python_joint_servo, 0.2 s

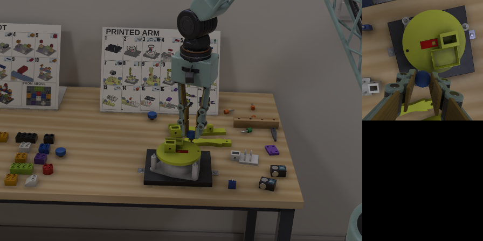R joints 40 29 116 0 35 69, 532 -425 916, 0 0 -100, 94 -34 0, 29. Torso joints 42. Base. Camera 579 1164 1813, -1 -88 -48, -100 -1 4
arm.servo_j([0.704, 0.507, 2.030, 0.003, 0.608, 1.208])
arm.gripper.move(0.029)
torso.move(0.042)
base.move(0.000, 0.000, 0.000)

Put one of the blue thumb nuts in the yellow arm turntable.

arm.servo_j([0.704, 0.513, 2.034, 0.003, 0.598, 1.208])
arm.gripper.move(0.018)
